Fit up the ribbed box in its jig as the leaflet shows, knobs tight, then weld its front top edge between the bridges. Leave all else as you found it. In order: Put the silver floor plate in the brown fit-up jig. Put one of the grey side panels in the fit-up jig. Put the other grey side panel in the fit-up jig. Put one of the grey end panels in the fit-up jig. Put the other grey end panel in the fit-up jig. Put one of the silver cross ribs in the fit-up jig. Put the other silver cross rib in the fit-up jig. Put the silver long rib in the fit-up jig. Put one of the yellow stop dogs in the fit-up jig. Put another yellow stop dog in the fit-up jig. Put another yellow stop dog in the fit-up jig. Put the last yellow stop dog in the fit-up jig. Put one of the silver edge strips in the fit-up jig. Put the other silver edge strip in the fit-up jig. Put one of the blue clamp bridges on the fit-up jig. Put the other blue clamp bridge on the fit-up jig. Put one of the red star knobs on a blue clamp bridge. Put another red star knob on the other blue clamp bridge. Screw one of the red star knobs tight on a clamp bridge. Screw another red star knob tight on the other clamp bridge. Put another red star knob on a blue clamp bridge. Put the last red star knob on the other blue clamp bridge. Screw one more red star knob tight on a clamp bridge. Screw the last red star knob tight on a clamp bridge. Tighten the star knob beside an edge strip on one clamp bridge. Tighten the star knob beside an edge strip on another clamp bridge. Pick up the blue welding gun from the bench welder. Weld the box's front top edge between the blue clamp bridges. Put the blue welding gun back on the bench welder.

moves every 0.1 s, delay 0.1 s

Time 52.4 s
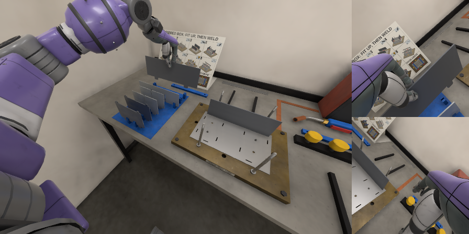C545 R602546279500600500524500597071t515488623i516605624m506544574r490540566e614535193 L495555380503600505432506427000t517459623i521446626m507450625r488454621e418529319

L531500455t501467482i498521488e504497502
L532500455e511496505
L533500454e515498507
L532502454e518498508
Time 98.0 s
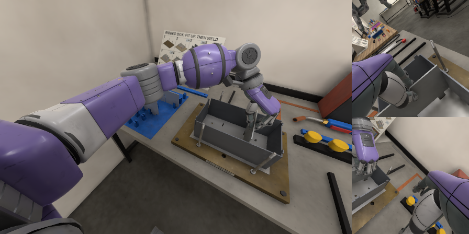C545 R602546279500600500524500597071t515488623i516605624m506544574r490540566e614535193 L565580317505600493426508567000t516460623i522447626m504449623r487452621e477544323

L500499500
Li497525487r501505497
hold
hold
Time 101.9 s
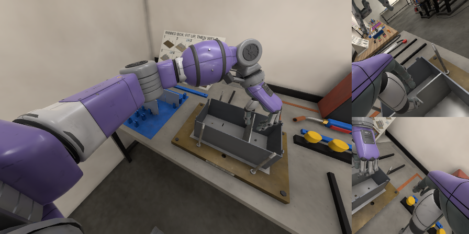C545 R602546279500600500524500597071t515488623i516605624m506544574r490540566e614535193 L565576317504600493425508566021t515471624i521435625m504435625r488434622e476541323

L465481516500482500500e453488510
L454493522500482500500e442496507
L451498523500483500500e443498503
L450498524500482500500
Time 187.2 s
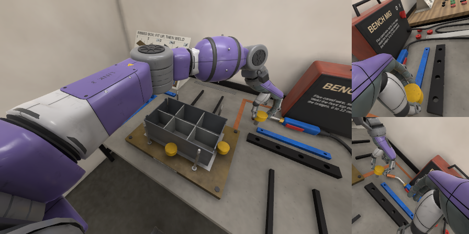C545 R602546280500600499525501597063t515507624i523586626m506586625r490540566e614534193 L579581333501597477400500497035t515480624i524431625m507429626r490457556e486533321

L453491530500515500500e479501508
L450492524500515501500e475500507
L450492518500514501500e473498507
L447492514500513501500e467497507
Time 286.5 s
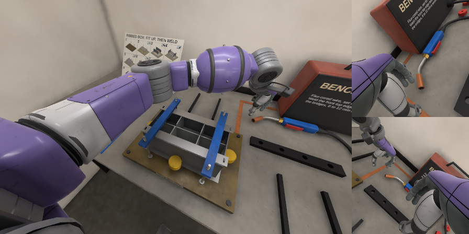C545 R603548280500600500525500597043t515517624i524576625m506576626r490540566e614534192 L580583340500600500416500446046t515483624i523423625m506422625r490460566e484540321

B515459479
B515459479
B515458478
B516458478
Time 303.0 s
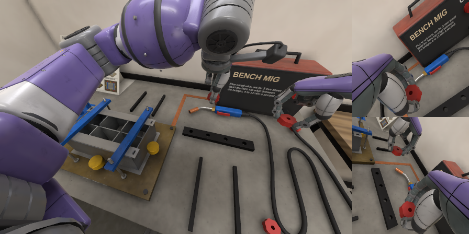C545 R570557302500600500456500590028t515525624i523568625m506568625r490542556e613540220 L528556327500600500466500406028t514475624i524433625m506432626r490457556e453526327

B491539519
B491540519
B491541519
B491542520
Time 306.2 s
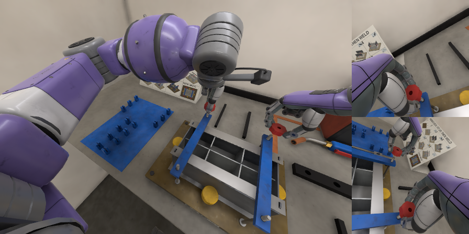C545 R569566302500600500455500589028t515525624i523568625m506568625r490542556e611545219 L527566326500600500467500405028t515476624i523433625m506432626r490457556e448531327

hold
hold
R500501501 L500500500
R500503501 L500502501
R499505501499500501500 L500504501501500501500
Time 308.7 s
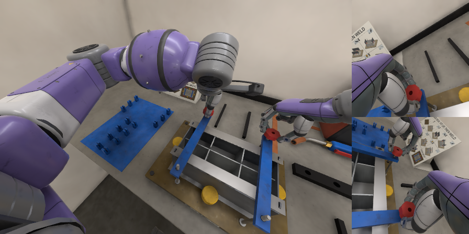C545 R569571302500600498455501589028t515525624i525567626m506568625r490543556e610547219 L527571327499600500467500405028t515476624i523433625m506432626r490457556e448534327

hold
hold
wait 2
Rt502517496i498492498
hold
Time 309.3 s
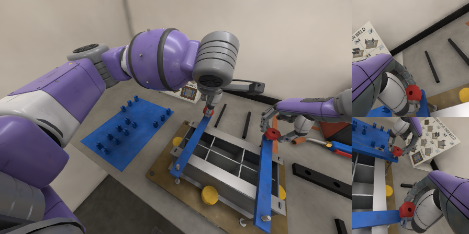C545 R569571302500600499455501589028t515525624i525567626m506568625r490543556e610547219 L527571327499600500467500405028t515476624i523433625m506432626r490457556e449534327

hold
R500501500 L500501500
R500503500500500501500 L500503501
R501504500 L500504501
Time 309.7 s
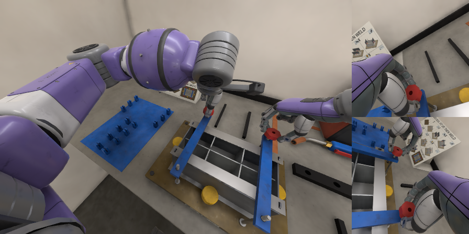C545 R569571302500600499455501589028t515525624i524568626m506568625r490543556e610547219 L527571327499600500467500405028t515476624i523433625m506432626r490457556e449534327

R501504501500500501500 L500504500
R500505501499500502500 L500504500
R500505501 L500505500
R500504501500500501500 L500504500
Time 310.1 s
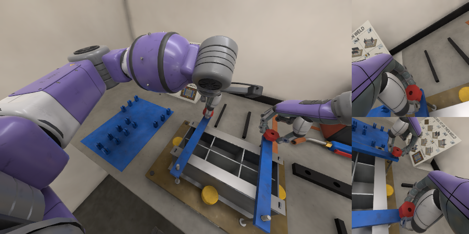C545 R569572302498600498455501589028t516525624i524568626m506568625r490543556e610548218 L527572327499600500467500405028t515476624i523433625m506432626r490457556e448535327

R500500500500500500500 L500499500
hold
hold
hold
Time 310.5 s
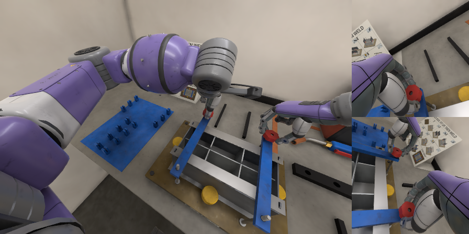C545 R569573302497600498455501589028t516524624i524567626m506568625r490543556e610549218 L527573327499600500467500405028t515476624i523433625m506432625r490457556e448535327

hold
hold
R500500500500523500500 L500499501500523500500
R500500500500546500500m499493498 L500499500500546500500
R500500500501557499500 L499499500500557499500i500506498m500509496
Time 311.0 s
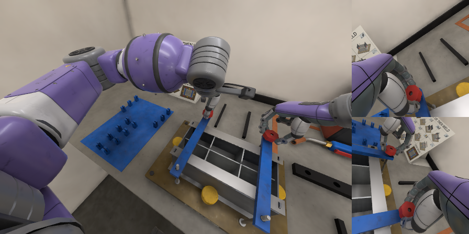C545 R569573302497600498474501596028t516525624i524567626m506568625r490543556e610548218 L527573327499600500449500414028t515476624i523433625m506433625r490457556e445536327

R500500500501559500500 L500500500500559499500e461499491
R501500501501557500500 L500499500500557499500
R500500501500554500500e486492541 L500499500500554499500
R500501500499553500500e486477541 L500499500499553499500
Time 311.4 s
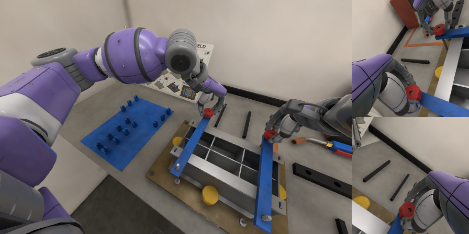C545 R569572302497600502552500585028t515524624i524567626m505567625r490543556e608549225 L527572327499600501403499478028t515475624i524432625m507432625r490457556e431535324

R500501500499554500500e485460541 L500499500499554499500
R499501500499554500500e482443540 L500499500500555499500
R500501500499556500500e476433537 L500499500500556500500
R501500499499559500500e470438535 L500499500500559500500
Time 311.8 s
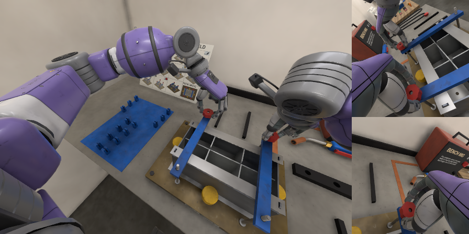C545 R569573302498600504596501526027t514525624i524567626m505568625r490543556e602534241 L527573327501600501414500551028t515475624i524432625m507432625r490457556e436538325

R501500499499560500500 L500499500500559500500
R500500500499545500500e476475520 L500499500500544499500
R500500500499522500500 L500499500500521500500
hold
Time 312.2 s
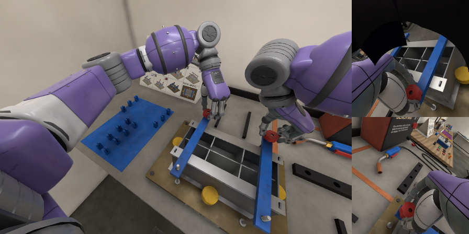C545 R569573302502600504591500458027t514525624i524567626m505568625r490543556e591516253 L527573327502600500467501595028t515475624i524432625m507432625r490457556e454539327

Rt505517496
Lt499484496i499508499
R500500500500499500500t502508498i499496499m500497499e500497499 Lt500492498i499504499m500505498
Rt499500500i500501500m500501500e498491499 L500499500500499500500t501500500i500499500m500499500
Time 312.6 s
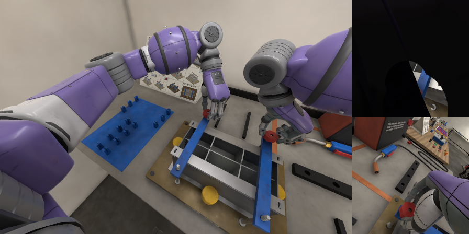C545 R569573302502600504590500456028t515525624i524567626m505568625r490543556e590516254 L527573327501600500469500595028t515475624i524432625m507432625r490457556e456539327

R500500500500484500500t499499500e501480492 L500499500500484500500t500501500
R500500500499463501500t499499500i500502500m500502500e509478482 L500499500501463500500t500501500i500498500m500498500
R500500499499447501500t500498500i500502500m500502500 L499500499501447500500t500502500i500498500m500498500
R499500499499442500500t500497500i500504500m500503500e526493465 L499500499500441499500t500503500i500497500m500497500
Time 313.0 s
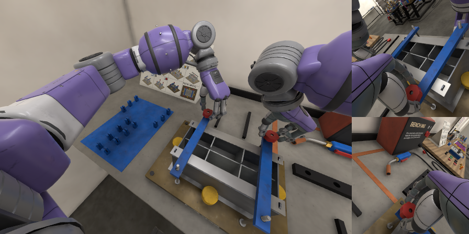C545 R569573302500600504599501488032t514522624i524569626m505570625r490543556e591509250 L527573327500600501439499580032t515477624i524430625m507430625r490457556e450539327

R500499499500443500500t500495500i500506500m500505500r500498504 L500500499499443499500t500504500i500495500m500496500r500502504
R500500499500445500500t501497500m501504500r500497506e528501456 L500500499499445499500i500497500r500503506
R500500499500446500500r500497507 L501500499500446499500r500502508
R500500499500447500500r500499506 L501500499501448499500e489498497
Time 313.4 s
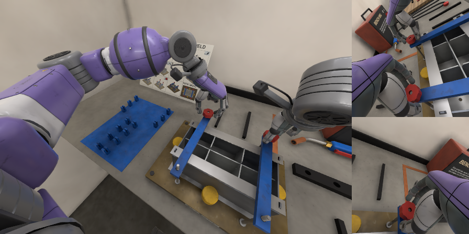C545 R569573302498600502578500563041t514518624i524575626m506575625r490541560e602508235 L527573327499600501401499511040t515481624i524425625m507426626r490460560e432537324

R500500499500448500500 L501500499500448499500r500500504e503505501
R501500500500449500500 L501500499500449499500
R501500500500452501500r500500501e510509471 L501500500500452499500
R502499500500455501500r500500501 L500500500500455500500r500500501
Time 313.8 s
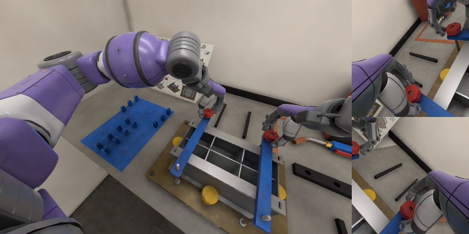C545 R569573302498600499516501599042t515518624i524575626m506575625r490540565e610512218 L527572326500600501418501443041t515481624i524426625m507425626r490460565e432537324

R502499501501457501500 L500500500500456500500e538495507
R501500501501458501500 L501501500500457501500
R501500501501457500500e503526506 L501501500500456501500e543488505
R501500501501455500500e502536515 L500501499500454501500e543477503
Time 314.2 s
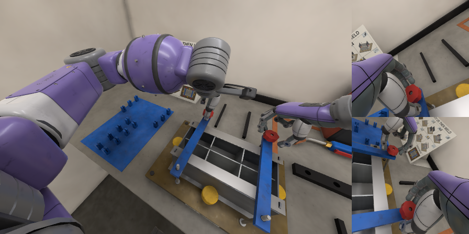C545 R569573302499600499456500590042t515518624i524575626m506575625r490540566e612516213 L527573326500600500466500406041t515481624i524426625m507425626r490460566e446536327

R501500500500451500500 L500500500500451501500e545466499
R501500500500447500500 L500500501500447501500e547460494
R500500501501442500500 L500500501500443501500e547458490
R500501501501442500500 L500500500500442501500
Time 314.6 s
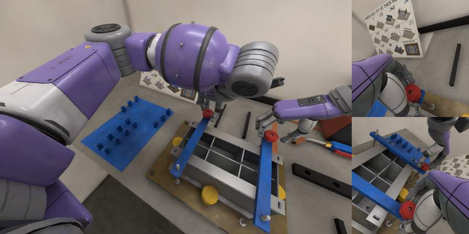C545 R570573302500600499408500539042t515518624i524575626m506575625r490540566e611527223 L528573326501600500536500407041t515481624i524426625m507425626r490460566e464524327

R499500501501451500500 L500499500500451501500e532468486
R499500500500473500500 L500499500500473500500
hold
hold
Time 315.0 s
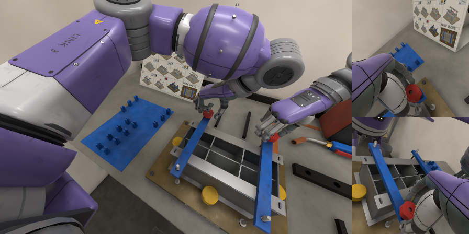C545 R569573302499600500401499485042t515518624i524575626m506575625r490540566e604529237 L528573326500600501580500440041t515481624i524426625m507425626r490460566e476512322

hold
R500501501
hold
R500501501
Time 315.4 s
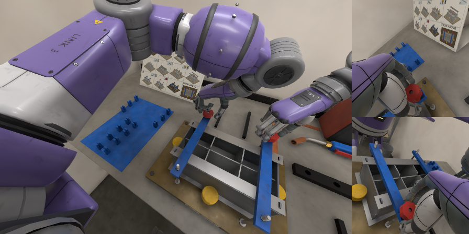C545 R569573302499600500401499485042t515518624i524575626m506575625r490540566e604529238 L528573326500600500580500440041t515481624i524426625m507425626r490460566e476512322

hold
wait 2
Rt500505500i500494500m500495500 L500500500500501500500t500495500i500505500m500506500e500496499
R500500500500501500500 Le500493498
R500500500500502500500t500505500i500494500m500495500 L500500500500502500500t500495500i500505500
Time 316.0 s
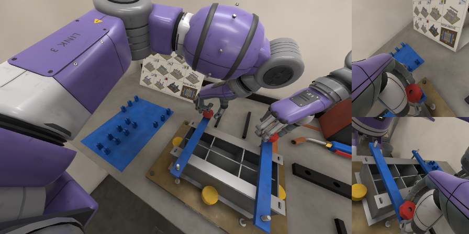C545 R569573302499600500401499485037t515520624i524572626m506573625r490540566e604529238 L528573326500600500579500439036t515479624i524428625m507428626r490460566e476512322

R500500500500506500500t500504500i500494500m500495500 L500500500500506500500t500496500i500505500m500501500e499489497
R501500500500524500500t500504500i500499500m500495500 L500500500500524500500t500496500i499500500e489483498
R501501499500544499500t500500499i499497500m500499500 L500500500500544500500t500497499i500502499m500503499
R501500498500556499500t501506499i499495499m500498499r500500499 L499500499500556500500t500491498i499505499m499506498r500500498e461491505
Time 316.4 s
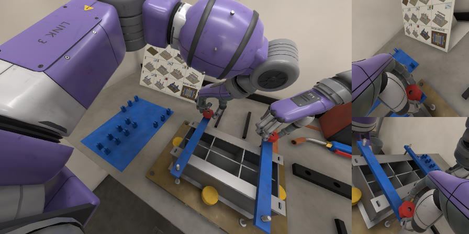C545 R569573302500600500400500508030t514524625i524570626m506569626r490540566e606529234 L528573326500600500563500422031t515476625i524430626m507430626r490460566e475507321

R501500499500558500500t502512497i499491497m500494497r500500497 L499500499500557500500t501485496i499509498m499509497r500500497
R501500499501554501500t502517496i499489497m500490496 L499500500500553500500t501484496i499509498e453500504
R501500499501550501500r500500497 L500500500499550500500t500484496i499510498m500509497r500500497
R500499499501547500500t502516496r500500497 L500500500499547500500r500500497
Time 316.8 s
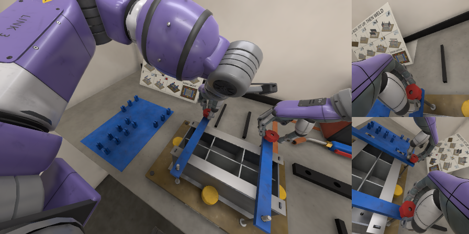C545 R569573302501600500435501576028t515525624i525568626m507569625r490540563e612526218 L527573326500600500490500400028t516474624i523430625m506432625r490460563e458505323

R500500499501546500500i498489497e500484492 L500500500499545500500e454510499
R500500499501545500500r500500497e499492501 L499500500500544499500r500500497
R500499499500546500500t503516496r500501497 L499500500500545499500
R500499500500548500500 L499500500499547500500
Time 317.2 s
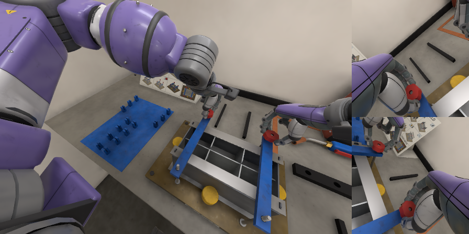C545 R569573301500600500494500600028t514526624i525568626m507569625r490540560e612520213 L527573326500600501432500427028t515474624i524431626m506432625r490460560e439509323

R500499500500548499500m499490497r500501497 L499500500499547500500t500485496r500499498e480509496
R500499500501545499500 L500500500499544500500
R500499500500543499500 L500500500499542500500
R500499500500544500500r500501499e482492539 L500500500499543500500r500499498e504528506
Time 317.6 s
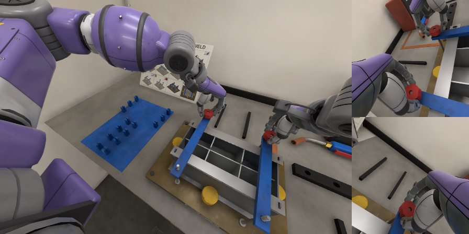C545 R569574302500600500556500583028t515525624i525568626m506568625r490542557e609519225 L527573326499600501402499483028t515474624i524431626m506432625r490459558e430513321

R500499500500545500500 L500500500499545500500
R500500500500547499500e473484539 L500500500499548500500e522531510
R500500500499551499500e465471539 L500501500500552500500
R500499500499556499500e458460536 L500501500500557499500
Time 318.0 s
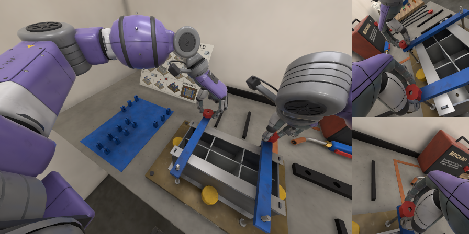C545 R569573302500600500595500532028t516525624i525568625m506568625r490543556e601515240 L527573327499600500411499546028t515475624i524431625m506432625r490458556e434523324

R500499500500558499500e456462530 L500500500500558500500
R500499500501552499500e463474523 L501500500500552500500
R500499500501530500500 L501500500500530500500
R500499499500511500500
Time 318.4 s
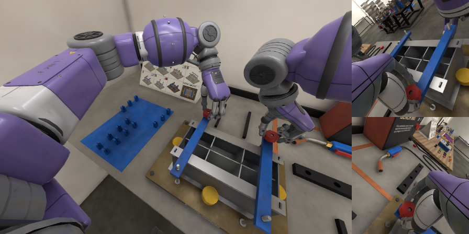C545 R569573302500600500591500459028t515525624i525568625m506568625r490543556e584501253 L527573327500600499466501594028t515475624i524431625m506432625r490458556e452528327

R500499499 L500500499501502501500t500484496m500506498r500499500
Lt499489497i499506498m500504499
Lt499487497i499507498m500505499
hold
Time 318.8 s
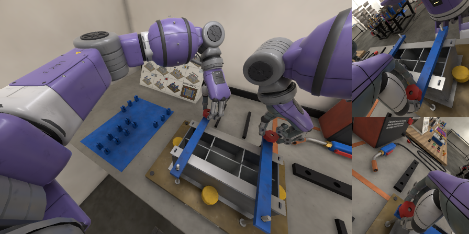C545 R569573302500600500590500455028t515525624i525568625m506568625r490543556e583501254 L527573327500600500470500595028t515475624i523432625m506432625r490457556e455528327

L500500500t499488497i500506499m500504499
R500498499 Lt500488497
R500497498
hold
